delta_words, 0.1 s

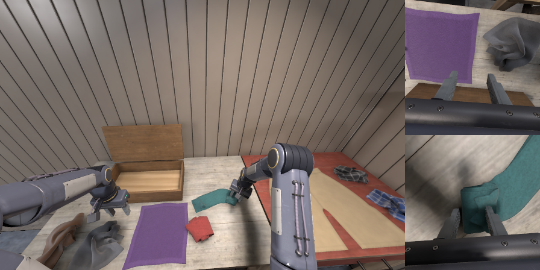R 199 762 463, -15 99 8, -86 -17 48, 44. L -339 574 282, 1 100 0, -100 1 -7, 51. Base. Camera 796, 0 56 83, 100 0 0

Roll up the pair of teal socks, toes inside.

R left 2 down 11 away 1 tipaway 0 L right 0 B500500500
